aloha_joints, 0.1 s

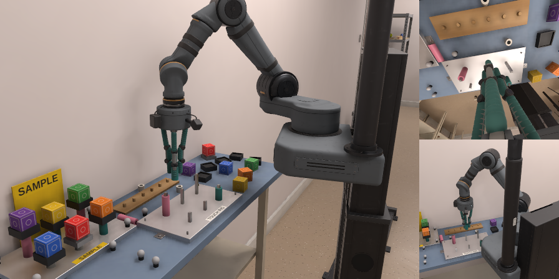R joints 36 -73 30 115 -10 40 7, 459 111 112, 1 1 -100, 34 -94 0, 19. Torso joints 791. Base. Camera 46 1133 543, 27 -92 -29, -96 -28 0
[0.636, -1.279, 0.532, 2.001, -0.179, 0.697, 0.114, 0.15, 0.791, 0.000, 0.000, 0.000]

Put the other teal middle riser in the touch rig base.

[0.638, -1.373, 0.516, 2.026, -0.174, 0.697, 0.200, 0.00, 0.793, 0.000, 0.000, 0.000]
